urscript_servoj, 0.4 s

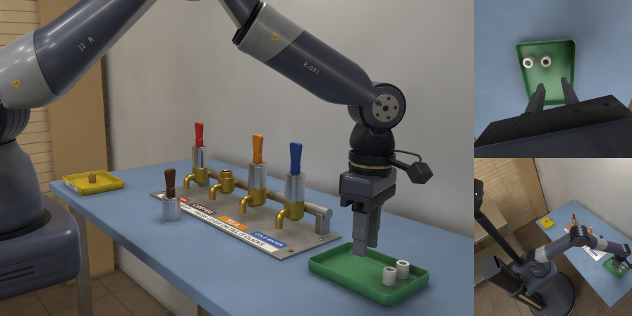R joints 33 61 60 0 59 -138, 541 -318 63, -1 0 -100, -97 -25 1, 34. Torso joints 531. Base. Camera -41 -728 360, 60 77 -22, 79 -61 0
servoj([0.5832, 1.0711, 1.0449, -0.0043, 1.0323, -2.4015])
rq_move(175)
set_torso([0.531])
set_base([0.000, 0.000, 0.0000])

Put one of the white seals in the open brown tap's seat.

servoj([0.6180, 1.1524, 0.8955, -0.0031, 1.0984, -1.6125])
